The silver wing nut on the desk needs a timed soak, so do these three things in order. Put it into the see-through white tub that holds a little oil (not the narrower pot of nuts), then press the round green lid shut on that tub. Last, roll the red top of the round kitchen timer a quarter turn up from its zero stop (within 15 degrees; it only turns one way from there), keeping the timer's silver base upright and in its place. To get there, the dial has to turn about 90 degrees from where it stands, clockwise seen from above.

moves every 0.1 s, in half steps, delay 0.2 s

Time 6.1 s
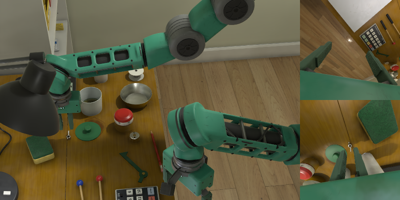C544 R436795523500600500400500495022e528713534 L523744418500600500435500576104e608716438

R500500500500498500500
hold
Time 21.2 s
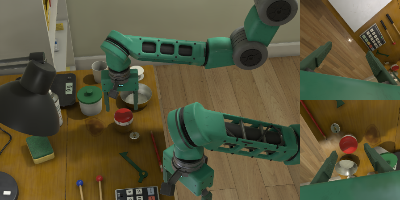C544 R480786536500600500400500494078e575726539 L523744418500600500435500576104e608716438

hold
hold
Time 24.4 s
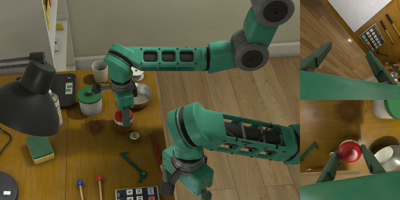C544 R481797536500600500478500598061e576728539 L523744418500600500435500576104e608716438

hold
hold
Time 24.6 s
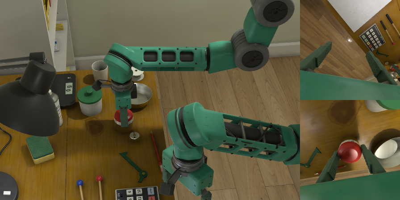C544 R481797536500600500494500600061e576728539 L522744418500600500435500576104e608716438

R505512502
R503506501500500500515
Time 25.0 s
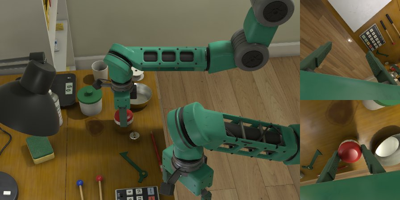C544 R481797536500600500497500600061e576728539 L523744418500600500435500576104e608716438

hold
hold
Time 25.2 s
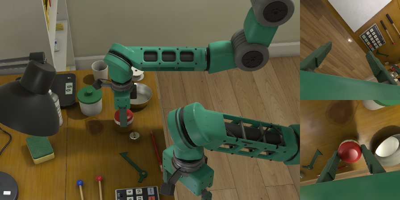C544 R481797536500600499497501600061e576728539 L523744418500600500435500576104e608716438

hold
R498498501
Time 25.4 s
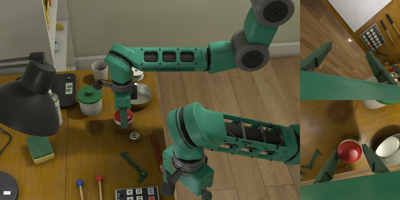C544 R481797536500600500497500600073e576728539 L523744418500600500435500576104e608716438

R498484501
R498464501500500500530
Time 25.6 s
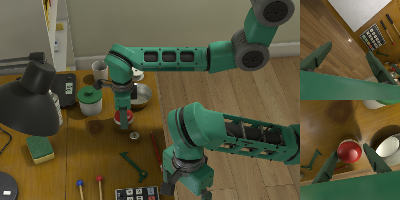C544 R481797536500600500497500600074e576728539 L523744418500600500435500576104e608716438

R500442500
R502428499
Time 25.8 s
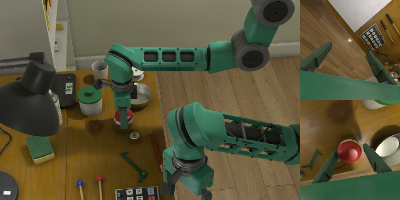C544 R481796536500600500497500600074e576728539 L523744418500600500435500576104e608716438

R500424500
R497428499
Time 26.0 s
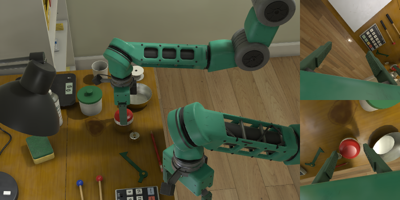C544 R481790536500600500497500600074e576727539 L523744418500600500435500576104e608716438

R500444500
R502464499
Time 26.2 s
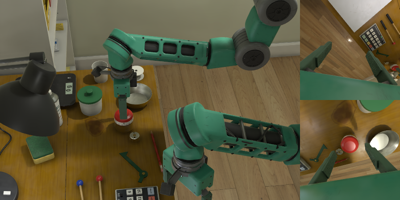C544 R481782536499600500497500600088e576727539 L523744418500600500435500576104e608716438

R502484499
hold
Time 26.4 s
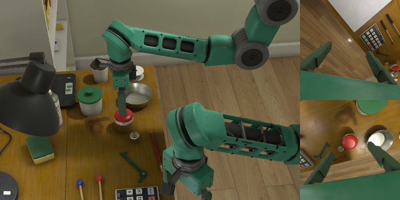C544 R481776536499600500497500600104e575726539 L523744418500600500435500576104e608716438

hold
R500500500
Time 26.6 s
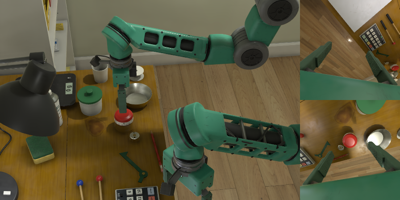C544 R481774536500600500497500600104e575726539 L523744418500600500435500576104e608716438

hold
hold
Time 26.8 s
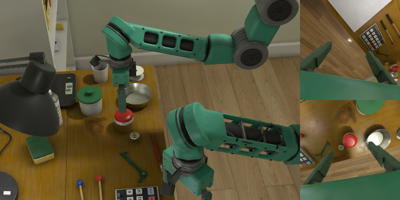C544 R481774536500600500497500600104e575726539 L523744418500600500435500576104e608716438

hold
hold
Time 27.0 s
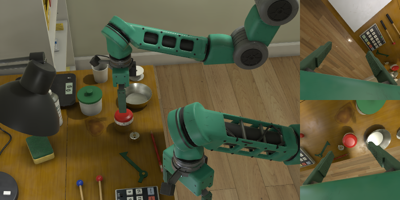C544 R481774536500600500497500600104e575726539 L523744418500600500435500576104e608716438

hold
hold
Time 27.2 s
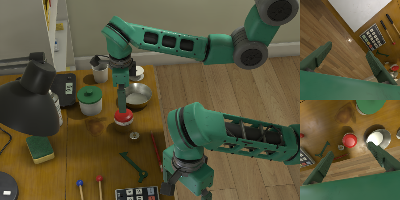C544 R481774536500600500497500600104e575726539 L523744418500600500435500576104e608716438

hold
hold
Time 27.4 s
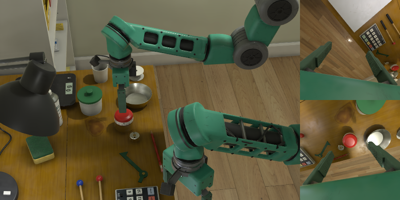C544 R481774536500600500497500600104e575726539 L523744418500600500435500576104e608716438

hold
hold
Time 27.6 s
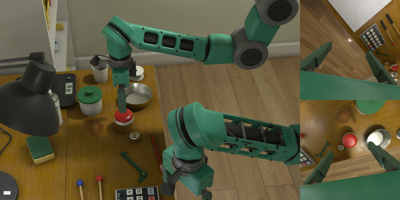C544 R481774536500600500497500600104e575726539 L523744418500600500435500576104e608716438

hold
hold
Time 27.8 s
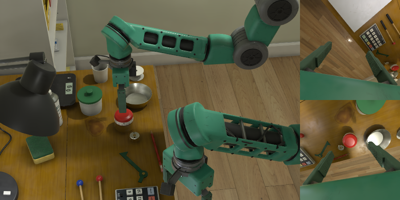C544 R481774536500600500497500600104e575726539 L523744418500600500435500576104e608716438

hold
hold
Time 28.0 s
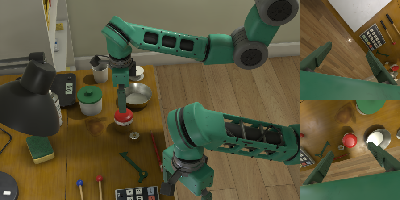C544 R481774536500600500497500600104e575726539 L523744418500600500435500576104e608716438

done
